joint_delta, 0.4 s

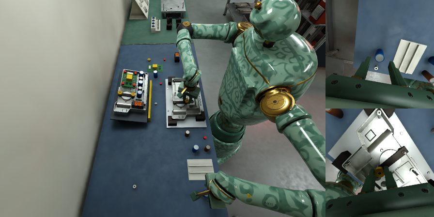R joints 102 9 -101 108 -118 95 9, 369 24 85, -1 0 -100, 88 -47 -1, 23. L joints 55 104 -62 117 117 -87 -138, 321 504 88, 0 0 -100, 1 -100 0, 47. Torso joints 305. Base. Camera 504 557 819, 1 -55 -84, -100 0 -1

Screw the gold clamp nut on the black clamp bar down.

R446505551497431578999490 L500500500500500500499500 B500500500
